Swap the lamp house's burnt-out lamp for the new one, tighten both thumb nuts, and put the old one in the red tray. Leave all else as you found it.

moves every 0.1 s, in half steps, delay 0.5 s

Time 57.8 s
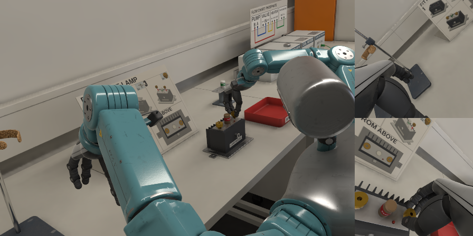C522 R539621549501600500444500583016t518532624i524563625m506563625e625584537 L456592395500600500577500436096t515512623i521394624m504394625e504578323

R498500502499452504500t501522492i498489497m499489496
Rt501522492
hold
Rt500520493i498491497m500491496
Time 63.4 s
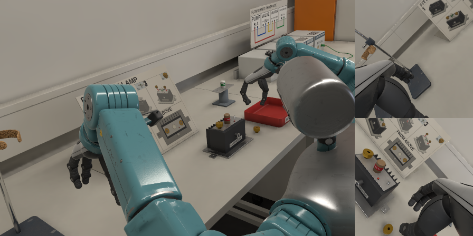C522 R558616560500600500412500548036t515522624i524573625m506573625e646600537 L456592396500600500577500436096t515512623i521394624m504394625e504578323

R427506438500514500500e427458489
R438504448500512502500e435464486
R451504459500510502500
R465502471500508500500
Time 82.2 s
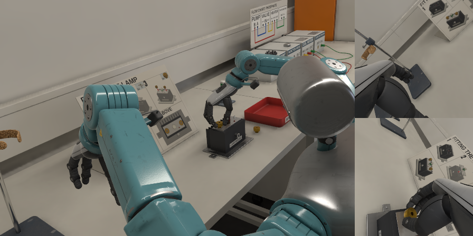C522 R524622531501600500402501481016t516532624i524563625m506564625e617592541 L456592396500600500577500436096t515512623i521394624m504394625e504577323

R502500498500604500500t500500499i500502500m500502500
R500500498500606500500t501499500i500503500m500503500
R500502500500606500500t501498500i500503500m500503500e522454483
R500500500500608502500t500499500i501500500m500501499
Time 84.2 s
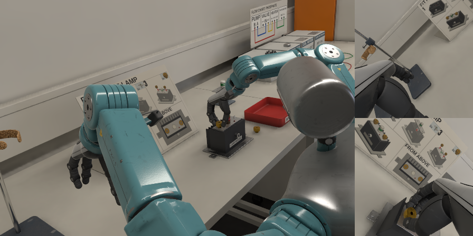C522 R524622530500600500423500564015t515532623i524563625m506562624e611580535 L456592396500600500577500436096t515512623i521394624m504394625e504578323

R500502500500390500500t501504499i499497499
R498500498500408500500i499497499m500499499
R498500498500488500500t500501500i500499500m499499500
R500502498502568500500t499500500i500501500m499500500e554484501 Le500500500
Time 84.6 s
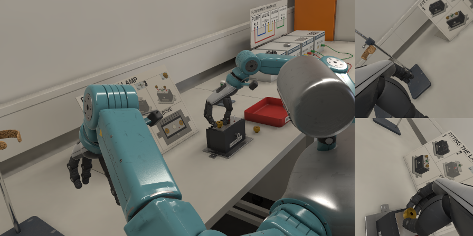C522 R524622531500600500401500489017t515531624i524564625m506563625e617591541 L456592396500600500577500436096t515512623i521394624m504394625e504577323

R502500498502604500500t500500499i500502500m500502500
R502500498500608500500t500499500i500503500m500503500
R500500500500608502500t501498500i500503500m500502500e534456484
R500500500500606502500t500499500i500501500m500501500
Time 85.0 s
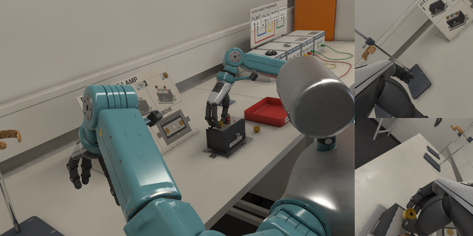C522 R523622531500600499428500430019t515529624i524564625m506563625e605596541 L456592396500600500577500436096t515512623i521394624m504394625e504578323

R500498498500608502500
R500498500500610500500
R498498500502612500500t500499500m501500500e438438462
R498500500502612500500t500501500i500499500m501499500
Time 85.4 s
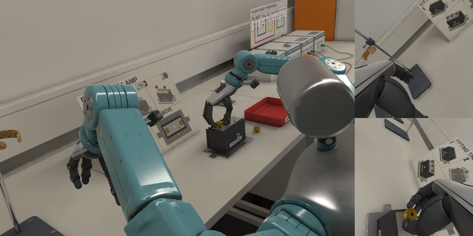C522 R524623530501600500400501496023t514528624i524566625m506566625e616592541 L456592396500600500577500436096t515512623i521394624m504394625e504578323

R498500500502612500500t501503500e412452450
R498500498500602498500t502519495i499492498m500491497
R500500498500530498500t500499500i500497500m500498500
R500500500500444500500t502513496i499495499m499494498e545514524
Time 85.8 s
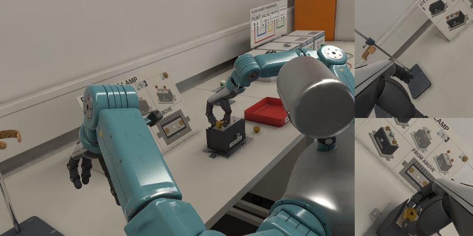C522 R524622530500600499428501569024t515528624i524567625m506566625e614581536 L456592396500600500577500436096t515512623i521394624m504394625e504578323

R502500500500398500500t504528489i498488496m499487494
R502500500500388500500t504533486i498486495m499486493
R500500500500388500500t503532485i498484494m500486493e575558542
R500500500498388500500t503530487m500486494
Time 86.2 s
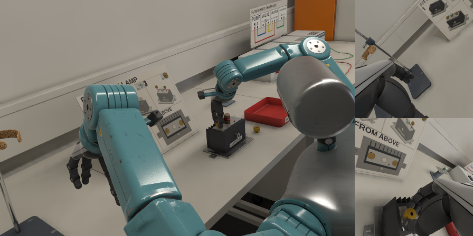C522 R524622530500600500492500600018t514531623i523564625m507564625e597571527 L456592395500600500577500436096t515512623i521394624m504394625e504577323

R500500502498390500500t502526489i498486495m500487495
R500498502500394500500t501522491i498489496m500489496
R500500500500394500500t501517495i499492498m500492498
R500500500500394500500t500513496i499494498m500494498
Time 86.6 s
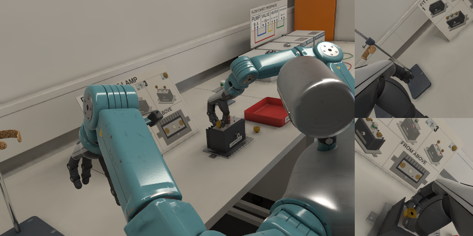C522 R524622530500600500428500570015t516533623i523564625m505563624e610578534 L456592396500600500577500436096t515512623i521394624m504394625e504578323

R498500500500392500500t500509497i499495499m500495498
R498500500500390500500t500507498i499497499m500496499
R500500500500420502500t500507498
R500500498500464502500t500511497i499495499m500495498
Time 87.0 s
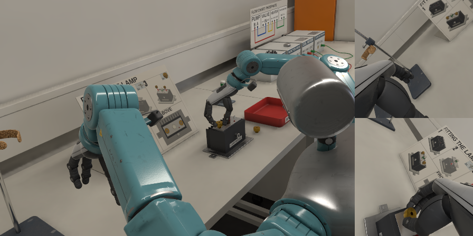C522 R524622531501600500400501497016t515532623i524564625m506563625e618590540 L456592396500600500577500436096t515512623i521394624m504394625e504578323

Rt501515496i499494499m500494498
Ri499494498
R500500498500502498500t501514496
R500500500500534498500t500506498i500497499m500497499
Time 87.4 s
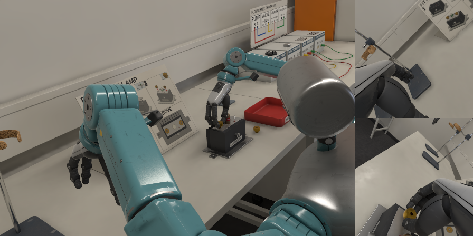C522 R524622531500600500431500428018t515531624i523564625m506563625e606597542 L456592396500600500577500436096t515512623i521394624m504394625e504578323

R500500500502578498500t500499500i500501500m500501500e562484506
R502500498502602498500t500499500
R500502498500608500500t501499500i500502500m500502500
R500502500500608502500t501498500i500503500m500502500e542464489
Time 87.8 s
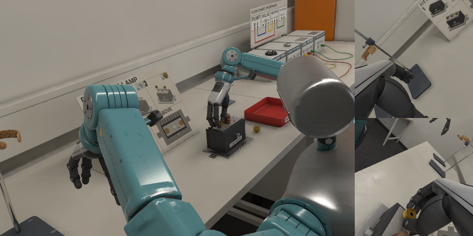C522 R524622531499600499437499423017t515531624i523563625m506563625e602598541 L456592396500600500577500436096t515512623i521394624m504394625e504577323

R502500498500606502500t501497500m500502500
R500498498500606502500t500499500i500500501m500501500
R498500498500610500500i500499500e469442474
R498498500500612500500t500501500i500499500m500499500
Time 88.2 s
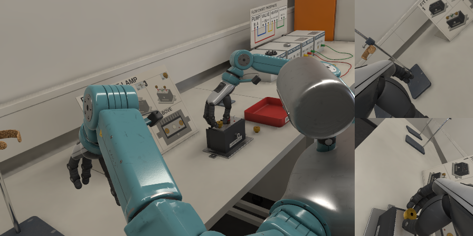C522 R524622530501600500405501469021t514529624i524565625m506565625e612595542 L456592396500600500577500436096t515512623i521394624m504394625e504578323

R500498500502612500500
R500500500502612500500e417450455
R498500502500612500500t501512497i499494499m500494498
R498498500500564498500t503528490i498486496m499486494
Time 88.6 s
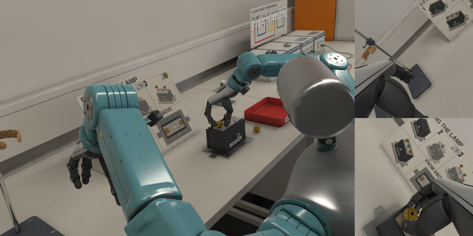C522 R524622530500600499411501546025t515527624i524567625m506567625e617587539 L456592396500600500577500436096t515512623i521394624m504394625e504578323

R500500498500476498500t505540480i497480492m499481490
R502500500500412500500t505536482i498482493m499483492e568524535
R502500502500390500500t505533484
R502500502500388500500t504530486i498484494m499486494
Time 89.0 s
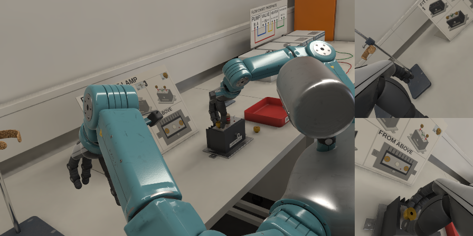C522 R524622530499600500473500596023t515528624i524566625m506566625e603575531 L456592396500600500577500436096t515512623i521394624m504394625e504578323

R500500502500388500500t503525490i498487496m500488496e566556535
R500500502500388500500t502519493i498490497m500492497
R500500502498390500500t501514496i498493498m501494498
R500500502498392500500t501507498i498496499m500497499
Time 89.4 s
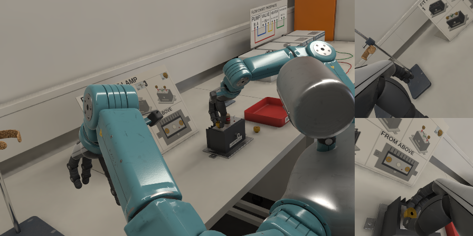C522 R524622530500600500452500588015t515533623i524563625m506563624e603575531 L456592396500600500577500436096t515512623i521394624m504394625e504578323

R500500502500394500500t500505499i499497499m500498499e476534511
R500502500500394500500t500504499
R500502500500390500500t500507498i500495499m500497499
R500502500500422502500t500505498i500497499m500498499
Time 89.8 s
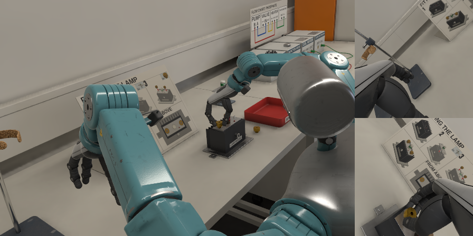C522 R524622530501600501403500524016t515533623i524564625m506563625e617587539 L456592396500600500577500436096t515512623i521394624m504394625e504578323

R500502500500506500500t500501500i500499500m500499500e510494499
R500502498500578498500t500499500i500502500m500501500
R502500498500604500500i500503500m500502500
R500500500500608502500t501498500i499503500m500502500
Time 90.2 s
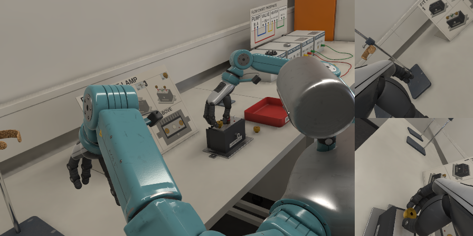C522 R524622531500600500414501448018t515531624i523564625m506564625e612595542 L456592396500600500577500436096t515512623i521394624m504394625e504578323

R500500500502608500500t501498500i499503500m500502500e528454483
R500498498502608500500t500499500i500499500m500499500
R498498498502608502500i500499500m500499500
R498498500502610502500m500499500
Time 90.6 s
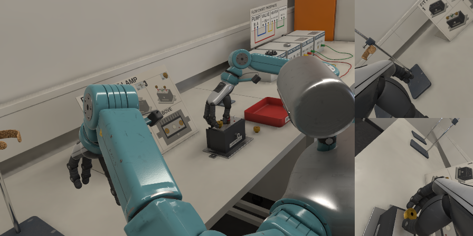C522 R524622530501600500408501461021t515529624i524565625m506565625e611595542 L456592395500600500577500436096t515512623i521394624m504394625e504577323

R498498500500612500500e436442464
R498500498500612500500t500502500i501498500m501498500
R498500500502612500500t500505499i500498499e412454450
R500500500502590498500t502522493i499489497m500490496
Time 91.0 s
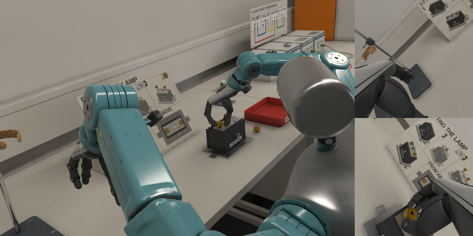C522 R524622530501600500408501539024t516528624i523567625m506566625e617587539 L456592396500600500577500436096t515512623i521394624m504394625e504578323

R500500500502512498500t504537483i497482494m499482492
R500500500500432500500t506538480i497481493m499482491e555518529
R502500502500394500500t506537481m499482491
R502500500500388500500t505533485i498483494m499484493
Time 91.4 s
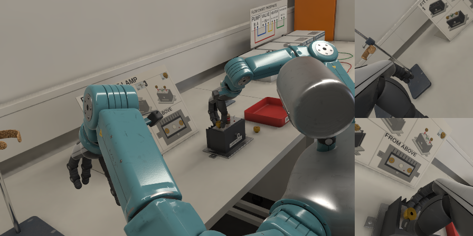C522 R524622530500600499465501594022t515529624i524566625m506565625e605576532 L456592396500600500577500436096t515512623i521394624m504394625e504578323

R500500500500386500500t503529487i498485495m499486494e574556538
R500500500500386500500t502523491i499489496m499489496
R500500500500390500500t501516495i499492498m499492498
R500500500498394500500t500510497i499495499m499495498
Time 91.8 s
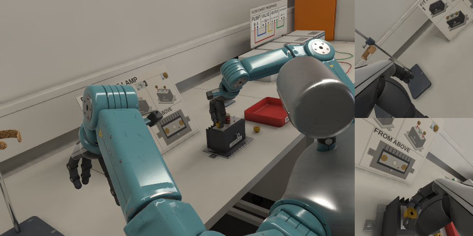C522 R524622530500600500459500591015t516533623i523564625m507563624e602574530 L456592396500600500577500436096t515512623i521394624m504394625e504578323

R500500500498394500500t500507498i499496499m500496498
R500500500500392500500t500504499i499498499m500498499e461530509
R498500498500390502500t501506498i499496499m500497499
R498500498500400502500t501508498m500496499
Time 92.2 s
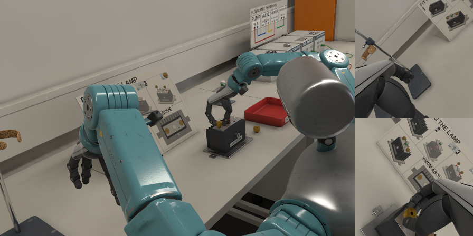C522 R524622531501600500405500532016t516532623i524564625m507563625e616585538 L456592396500600500577500436096t515512623i521394624m504394625e504578323

R500500498500472500500t500504500i500498500m500498500e478502499
R500500498502556498500t500501500i500501500m500501500
R502498498502598498500t500500499i500502500m500502500
R500500498500606500500t501499499i500503500m500502499e560466491
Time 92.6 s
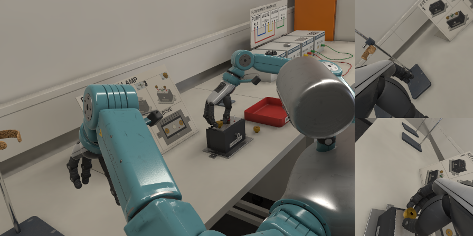C522 R524622531501600500407501464018t515531624i524564625m506564625e614594542 L456592396500600500577500436096t515512623i521394624m504394625e504578323

R500500498500608502500t501498500i500503500m500502500
R500500498502608502500t501500500i501500500m500500499
R500500498502608500500t500501500i500498500m500499500
R498500500500610500500i500498500m500499500e464438469
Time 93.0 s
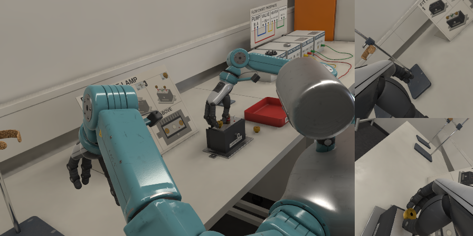C522 R524622530501600500411501454020t514530624i523564625m506565625e610595542 L456592396500600500577500436096t515512623i521394624m504394625e504578323

R498498500502612502500m500499500
R500498500502612500500t500499501m500500501
R500500500502612500500t500501500m500499500e415452453
R498500500502608498500t502521493i499490497m500490496
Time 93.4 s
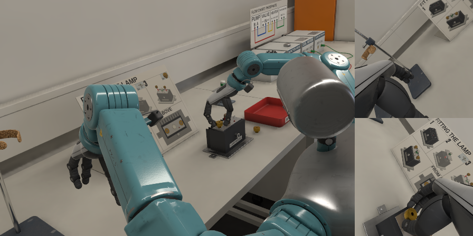C522 R524622530501600500405501531023t515528624i524567625m506567625e618587539 L456592396500600500577500436096t515512623i521394624m504394625e504578323

R500498500502546498500t505538482i497481493m499481491
R500500500500458500500t506540479i497479492m499481491e534510516
R502498502500404500500t506537481
R502498502500390500500t505534484i497482494m500484493
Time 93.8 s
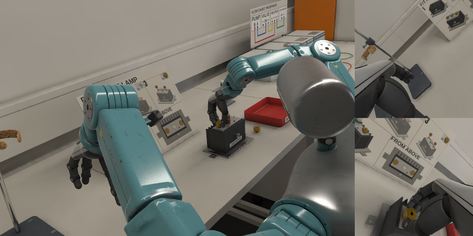C522 R524622530500600499458501591022t515529624i524565625m506566625e607575532 L456592396500600500577500436096t515512623i521394624m504394625e504578323

R500498502500388500500t504530487i497485495m500487495e577554542
R500500500500386500500t503523491i498488496m500490496
R500500500500388500500t502517494i499492497m500493497
R500500500498392500500t502511497i499494499m500496499
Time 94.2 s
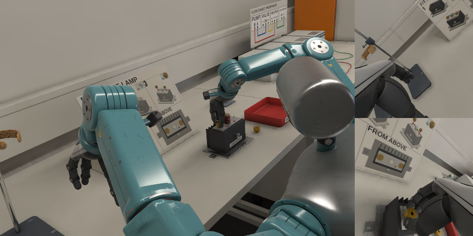C522 R524622530500600500467500594015t515533623i524563624m505563624e600572528 L456592396500600500577500436096t515512623i521394624m504394625e504578323

R500500500498394500500t501506498i499497499m500498499
R500500500500392502500t501505499
R498500500500392502500t501504499i500497499m501499499
R500500500500390500500t501509498i499495499m500497499
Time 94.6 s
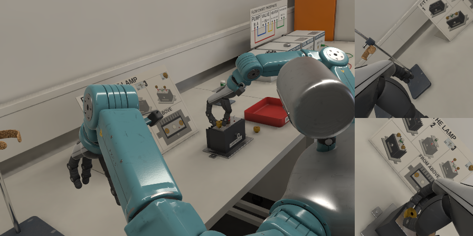C522 R524622530501600501408500539016t515532623i524563625m506563624e616583537 L456592396500600500577500436096t515512623i521394624m504394625e504578323

R500500500500412500500t502516495i499492498m500494498
R500502498500456500500t502520493i499490497m500492497
R500500498t502520493i499490497m500492497
Rt502519494m500493498
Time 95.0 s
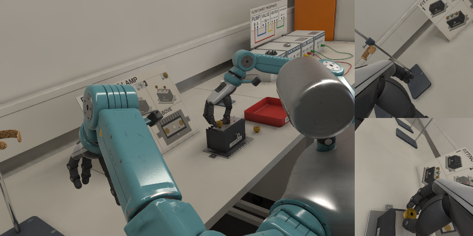C522 R524622531500600500407500462018t515531624i523564625m506564624e615594541 L456592396500600500577500436096t515512623i521394624m504394625e504578323

Rt502517495i498492498
R500500498502526498500t501509498i499496499m500497499
R500502500502570498500t500501500i501500500m500500499e558486505
R500502500502600500500t501500500i500501500m500501500
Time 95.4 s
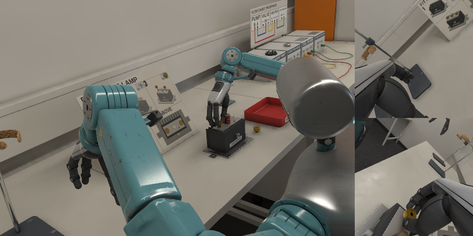C522 R524622531499600499437499423016t515531624i524563625m506563624e603598541 L456592396500600500577500436096t515512623i521394624m504394625e504578323

R500502500500606500500t501499500i500502500m500502500
R500500500500606500500t501498500i500502500m500502500e544464489
R500500498500606502500t500498500i500503500m500502500
R500498498500606502500t500501500i500500499m500499500
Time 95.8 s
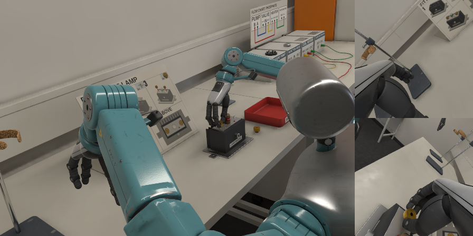C522 R524622530500600500426500432017t514530624i524562625m506563625e604598542 L456592396500600500577500436096t515512623i521394624m504394625e504578323

R498498498500608500500t500501500i499500500m500499500e473446476
R498500500500612500500t500500499
R498500500502614500500t500499500
R500500500502612500500t500502500i500498500m500498500e419446455
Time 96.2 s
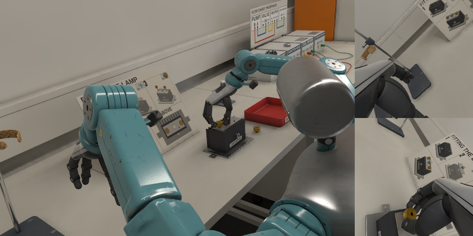C522 R524622531501600500400501504022t515528624i524565625m506566625e616592541 L456592396500600500577500436096t515512623i521394624m504394625e504578323

R500498500500612500500t501513497i499495498m500495498
R500498498500578500500t503530489i498486496m499487495
R498500498500494498500t506540480i497481492m499483491
R500500500500422498500t507535483i498482493m499485493e561520530
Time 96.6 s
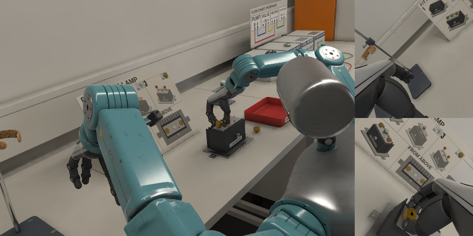C522 R524622530500600499434501575022t515528624i524566625m506566625e612581536 L456592396500600500577500436096t515512623i521394624m504394625e504578323

R500500502500392500500t507531486i498483494m500486494
R498498500500386500500t506527489i498486496m500489496
R498500500498386500500t505523492i498488497m501492498e568554535
R498500500498388500500t504516495i499491498m501495499
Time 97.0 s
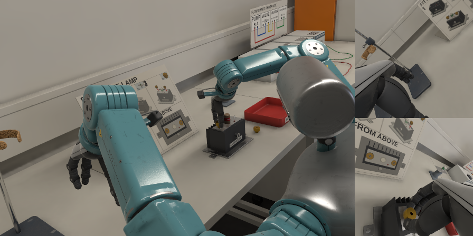C522 R524622530500600500489500599016t513532623i523564625m506563624e596573528 L456592395500600500577500436096t515512623i521394624m504394625e504578323

R498500498498390500500t503511497i499494498m501498499
R498502498498392500500t503506498i499496498m500499499
R498500498498392500500t502504499i499497499m500500499
R498500498498392500500t502503499m500501500e457530509
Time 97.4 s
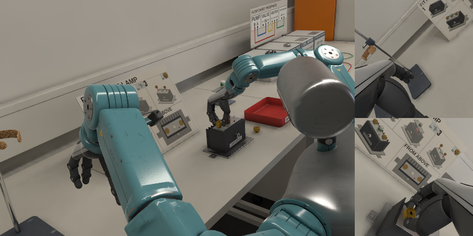C522 R524622531500600501423500564015t514533623i524564625m505561624e611581536 L456592396500600500577500436096t515512623i521394624m504394625e504578323

R498500498498390500500t502508498i499494499m500498500
R501500496498410502500t501508498i499495499
R500502498498488500500t500502500i500499500m500499500e494498499
R500502498500568498500t500499500i500501500m500501500
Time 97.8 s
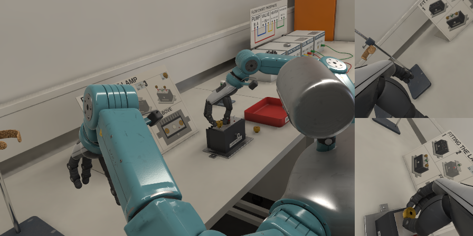C522 R524622531501600501401501490017t515531624i524565625m506562624e617591541 L456592396500600500577500436096t515512623i521394624m504394625e504578323

R502500496500604500500t500499500i500502500m500502500
R502500498500608502500t501498500i500503500m500503500
R500500498500608502500t501498500i500504500m500503500e534460486
R500500498500608502500t501500500i500499500m500500499
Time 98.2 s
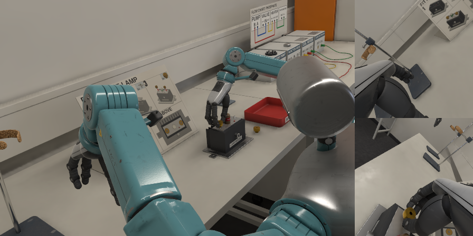C522 R523622531499600500428499431018t514530624i524564625m506562624e605597542 L456592396500600500577500436096t515512623i521394624m504394625e504577323

R500498498500608502500t500499500i500498500m500499500
R498498500500610500500i500498500m500500501e461440471
R498498500500612500500
R498498500502612500500t500502500i500498500m500499501
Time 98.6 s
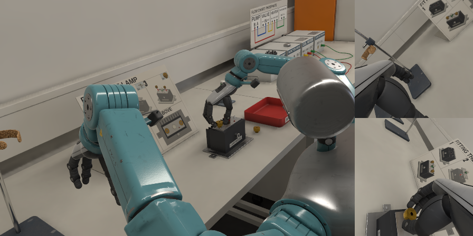C522 R524622531501600500400501496023t515528624i524567625m506565624e616592541 L456592396500600500577500436096t515512623i521394624m504394625e504578323

R498500500500612500500t501504500m500499500e413454453
R498500500500602500500t502518495i499492498m500492497
R500500498502530498500t500501500i500499500m500499500
R500502500500444498500t501511497i499494498m500494498
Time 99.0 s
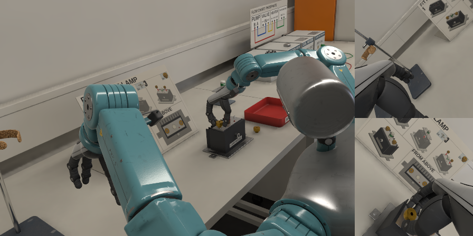C522 R524622530500600499428501569024t515527624i524566625m506566625e613581536 L456592396500600500577500436096t515512623i521394624m504394625e504578323

R502500500498398500500t502520493i498489497m500490496e583532543
R502500500500388500500t502522492m500489496
R500500500500388500500t501521493m500491497
R498500500498388502500t497517495i499490497m500493498
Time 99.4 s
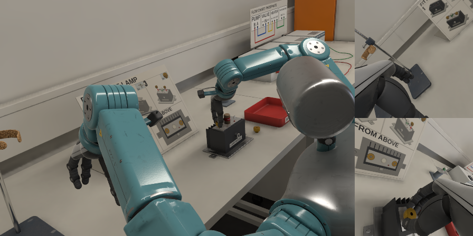C522 R523622530500600500492500600018t515531624i524564625m506564625e597572527 L456592395500600500577500436096t515512623i521394624m504394625e504578323

R498500498498390502500t492514495i500491497m500496498e537552525
R500498500500392500500t490508497i500495498m500496498
R501500504500392500500t489503499i500499500m501497499
R501500508500394500500t491501499i500502501m501497499
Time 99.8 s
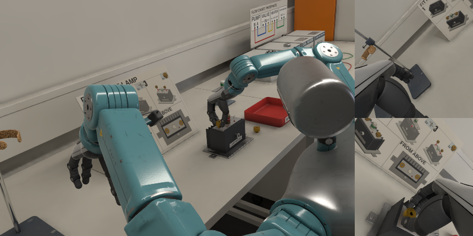C522 R524622531501600500429500570016t520532624i523564625m506561624e609578534 L456592396500600500577500436096t515512623i521394624m504394625e504578323

R499500508500392500500t492502499i500503501e445526505
R499502504498390500500t494503499m500498499e422520498
R500502500498420500500t497505499i500498499m500498499
R501502496498464500500t499507499i500495499m500497499
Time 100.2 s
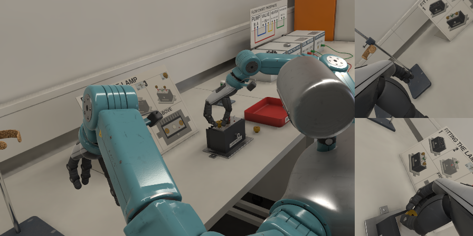C522 R523622529501600500400501497013t521533623i524559624m506564625e617589540 L456592395500600500577500436096t515512623i521394624m504394625e504578323

Rt500508498
R500500498t501508498
Ri499497499
Rt502512497i499495499m500495498
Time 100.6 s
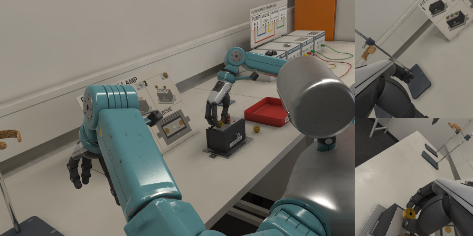C522 R523622531499600500430500428019t514530624i524565626m506563625e606596541 L456592396500600500577500436096t515512623i521394624m504394625e504578323

Rt502513496i499494498m500494498
R500498500
R500496500
R500492500
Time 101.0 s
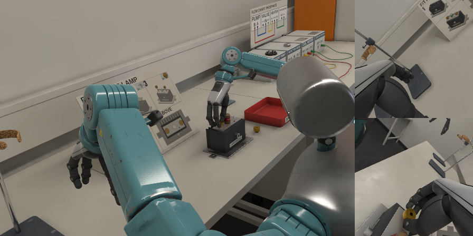C522 R524622531499600500436499423018t513530624i525563625m506563625e603597541 L456592396500600500577500436096t515512623i521394624m504394625e504578323

R500488500
R500482498
R500476498500500500500t503513497
R500478500
R500488502
R500494500
hold
